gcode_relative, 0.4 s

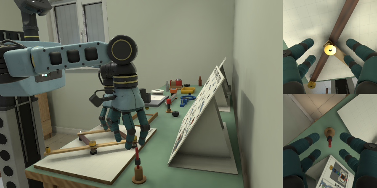R 600 -373 114, 0 0 -100, -70 71 0, 35, tips 19 -26 131, 19 26 131, -19 26 131, -19 -27 131. L 457 -94 45, 1 0 -100, -37 -93 -1, 58, tips 19 37 131, 19 -37 131, -19 -37 131, -19 37 131. Base. Camera 743 -838 326, -22 96 -20, 98 21 -5

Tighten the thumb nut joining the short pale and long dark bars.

T1 G91 G1 X0.0 Y0.0 Z0.0 A0.0 B0.0 C0.0 S35.2
T2 G91 G1 X0.0 Y0.2 Z0.1 A-0.2 B-0.1 C43.5 S57.7
